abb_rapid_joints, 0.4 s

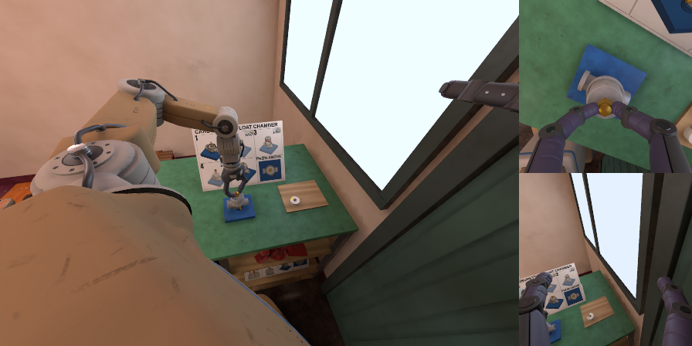R joints 126 21 -69 132 -77 -27 -90, 386 11 594, 74 62 -27, 60 -79 -16, 126, tips 0 -74 146, 0 74 147. L joints 89 74 -109 110 -70 -8 -57, 291 457 121, 0 0 -100, 100 -3 0, 13, tips 0 15 146, 0 -15 146. Torso joints 557. Base. Head 49 45. Camera 71 64 670, 47 53 -70, 75 -66 0
T_ROB_R: MoveAbsJ [126.5,20.8,-68.9,131.5,-76.5,-26.5,-90.0], vmax, fine, tool0;
T_ROB_R: g_MoveTo 126.1;
T_ROB_R: Set_thumb [0.0,-74.4,146.1];
T_ROB_R: Set_index [0.0,73.6,146.7];
T_ROB_L: MoveAbsJ [88.9,74.1,-109.3,109.8,-70.2,-7.6,-57.1], vmax, fine, tool0;
T_ROB_L: g_MoveTo 12.6;
T_ROB_L: Set_thumb [0.0,14.6,145.5];
T_ROB_L: Set_index [0.0,-14.5,146.2];
Set_torso [557.4];
Set_base [0.0,0.0,0.0];
Set_head [48.8,44.6];

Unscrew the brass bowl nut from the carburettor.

T_ROB_R: MoveAbsJ [126.4,20.9,-68.9,131.6,-76.6,-26.6,-90.0], vmax, fine, tool0;
T_ROB_L: MoveAbsJ [85.1,74.4,-104.4,109.6,-71.7,-8.0,-6.3], vmax, fine, tool0;
T_ROB_L: g_MoveTo 0.0;
T_ROB_L: Set_thumb [0.0,-3.7,136.9];
T_ROB_L: Set_index [0.0,12.5,132.7];
Set_head [48.7,44.6];
